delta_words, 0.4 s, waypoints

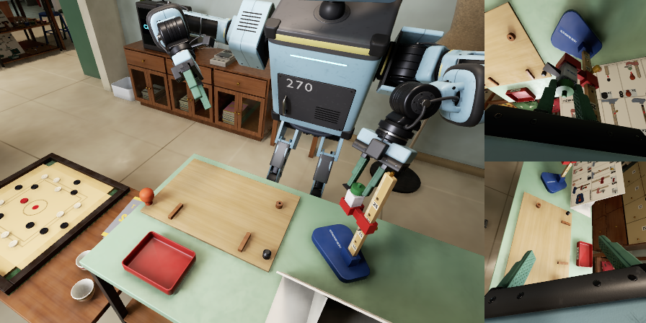R -96 333 669, 43 66 -62, -11 -64 -76, 110. L 290 413 429, -31 92 -26, 58 -3 -82, 29. Base. Camera 638, 3 63 77, 100 -4 0

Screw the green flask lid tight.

R right 0 tipaway 0 L down 1 near 1 cw 15 close 3
